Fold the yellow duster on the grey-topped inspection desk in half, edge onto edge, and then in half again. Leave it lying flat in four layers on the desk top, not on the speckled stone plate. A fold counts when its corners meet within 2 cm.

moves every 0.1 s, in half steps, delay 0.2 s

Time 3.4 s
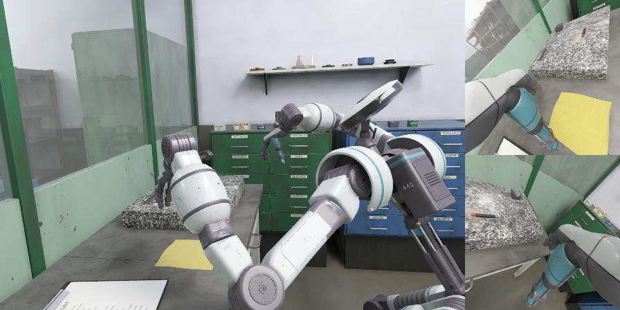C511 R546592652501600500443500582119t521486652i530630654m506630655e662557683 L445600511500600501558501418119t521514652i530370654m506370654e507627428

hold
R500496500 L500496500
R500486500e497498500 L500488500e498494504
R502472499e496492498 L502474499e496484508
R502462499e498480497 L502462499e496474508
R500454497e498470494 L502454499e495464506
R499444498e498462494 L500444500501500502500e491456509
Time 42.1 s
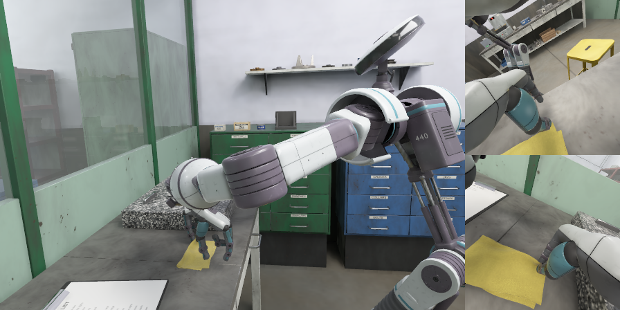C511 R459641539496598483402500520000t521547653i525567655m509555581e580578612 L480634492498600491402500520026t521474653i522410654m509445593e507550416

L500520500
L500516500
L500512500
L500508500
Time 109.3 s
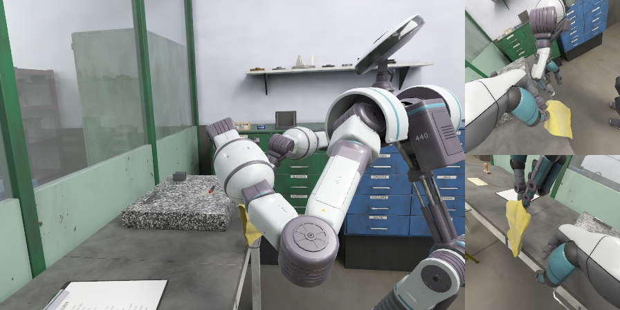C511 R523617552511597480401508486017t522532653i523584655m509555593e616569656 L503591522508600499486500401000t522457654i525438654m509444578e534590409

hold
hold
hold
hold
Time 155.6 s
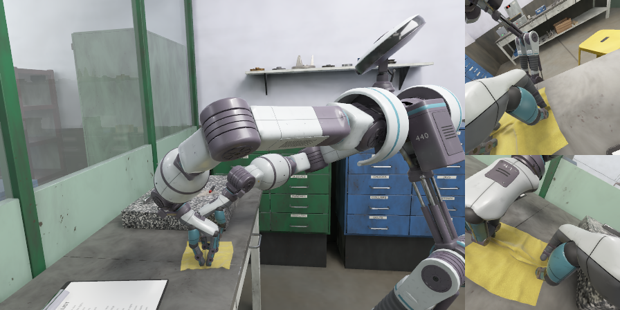C511 R473642536497599486400497503012t522535652i523583655m509554593e588586619 L471640498500600493400500502000t522457653i524430655m509446585e495528430

R501508512t499488501 L503506510t500505500i498487498m500500503
R502506513 L501504512i499492499m499500503
R503508515t498497501 L501504514t499498500i499495500
R503508515t498507500i500496499m500500498 L502504516t499492499i500505500m500500499
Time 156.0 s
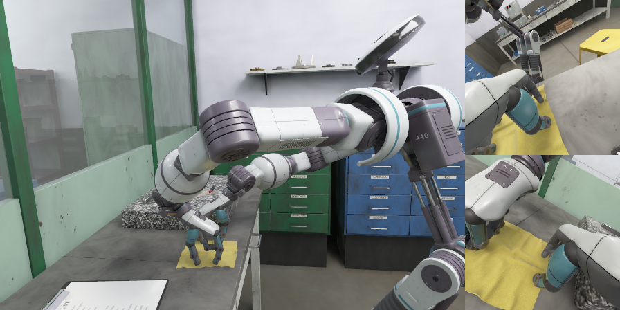C511 R473642538497599486400497503030t523521652i522590655m509554593e589586620 L471640499500600493400500502024t522472653i522410654m509446590e495529430

R502508516t499513499i501491499m500499496e510510507 L502504516t500488498i501511500m500501496
R501508519t498516498i501489498 L502504516t500487498i501513499
R502508516m500500496 L501504514m500500496
R501506514t498496501i499508501m500501503 L502504513t500495499i501506499m500500496
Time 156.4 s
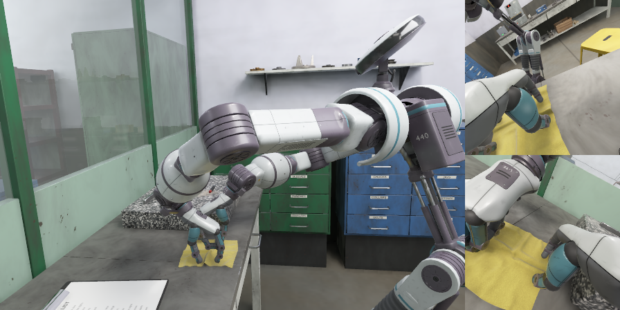C511 R474642541497599486400498503022t523527653i523584654m509554590e591586622 L472641502500600493400500502013t522463652i523414654m508446590e494531431

R501506512t498490502m500500503 L501502509t500499500i500501500m500500496
R501504509t497488503m500500503 L502500506t499502501i499498501m500500496
R502494503t497489502m500501502 L500492503t499503501i499496501m500500496
R504480499t497491501 L496480501t499503501m500499498
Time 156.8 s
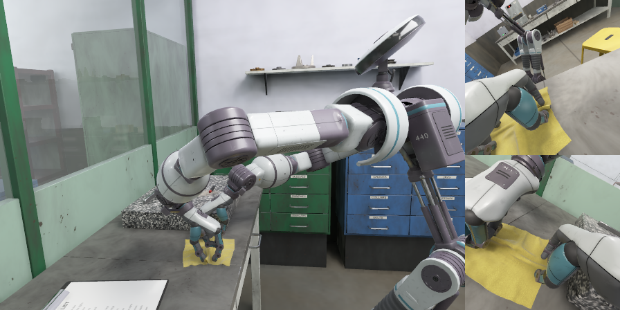C511 R474642543497599486400497503020t523530652i522589654m509554592e592586624 L472641505500600493400500502003t523457651i523420653m508447585e493532432

R513458491 L487464499t500503501i500498501m500499501
R525442480498498501500t501502499 L478454501t499511501i499497501m500500508
R546448457496496501500t501504499 L462456498499500498500t500510501m500500508
R562464438494494499500e508508504 L444466498
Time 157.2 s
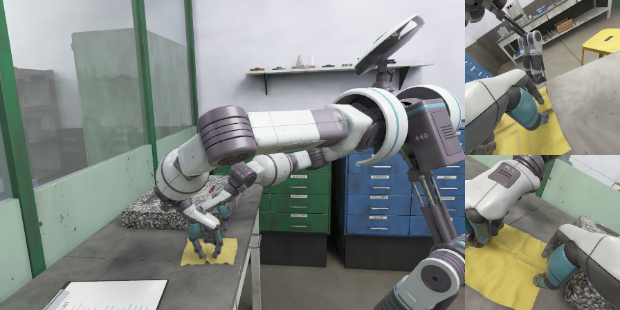C511 R476636543497599486400497503031t520521654i522590654m509555593e591583626 L471636505500600493400500502010t522461652i523416654m509446583e494530431

R564486422494494499500t501502500e505522489 L440482499498500497500m500500503
R556498410494496499500e495526476 L443494499m500500503
R542506401e482522458 L456502500
R527506397497498500500t500501500e473518445 L467502499
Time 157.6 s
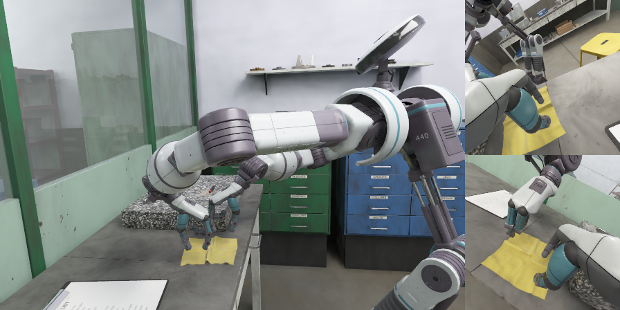C511 R487629530496598483400496500027t521525653i522590654m509555593e592586625 L460629505502600492400502502019t522470653i522414655m509446591e492535433

R509504403e467512440 L480500500
R498508418e468510442 L490502500
R493506439
R491504460 L497500502
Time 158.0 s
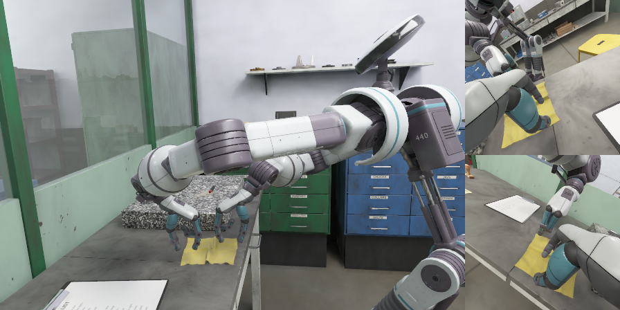C511 R492631510497598481400496499026t521526653i522590654m509555593e586589613 L454630504502600492400502502020t522470653i522414655m509446592e491538435

R495504479
hold
hold
hold
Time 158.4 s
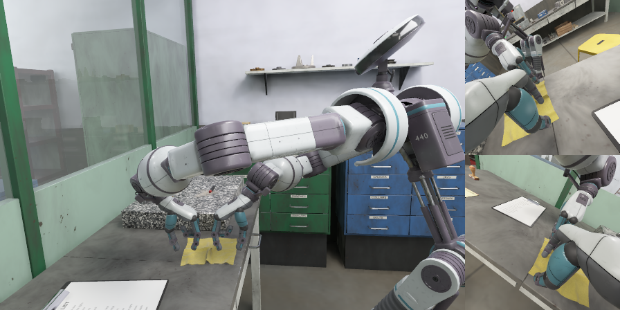C511 R491631502497598481400497499026t521526653i522590654m509555593e584589609 L454630505502600492400502502020t522470653i522414655m509446592e491538435

hold
R497504500t500501500i500499500 L502504499t500499500i500501500
R496508498t500504500i500496500 L503508498t500496500i501505500
R494514499i501492500 L505514497t500497500i500503500
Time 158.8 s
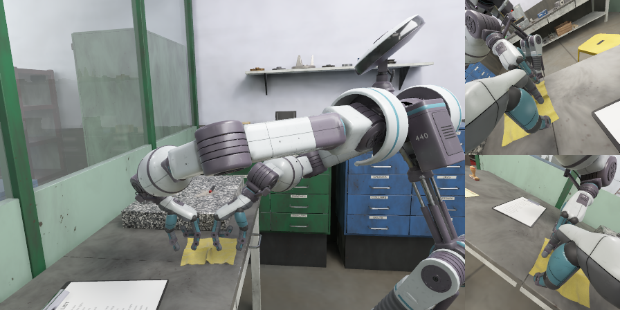C511 R490631502497598481400496499026t521526653i522590654m509555593e584589609 L454630505502600492400502502020t522470653i522414655m509446592e491538435

R494518499t500504500i500496500 L504518495t499500500i500501500
R492524499t500504500i501496500e510532483 L505526497t500498500i500502500
R489530495499502498500t500504500i500497500e516552471 L506532495i500504499
R490532497t500504500e516544474 L506532495t500500501i500501500
